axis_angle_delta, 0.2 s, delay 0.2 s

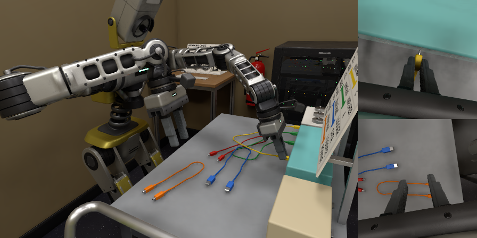R 413 -262 1028, 29 0 -96, 0 -100 0, 36. L 623 11 900, 39 0 -92, 0 -100 0, 11. Base. Camera 701 -727 1292, -49 79 -37, 86 51 -3

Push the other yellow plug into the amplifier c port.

right position: 0.0 0.0 0.0; rotation: -0.30 -0.12 -0.95 0.1
left position: 0.5 0.0 0.0; rotation: -0.39 -0.91 -0.14 0.2; gripper: 0.0
base: 0.0 0.0 0.0
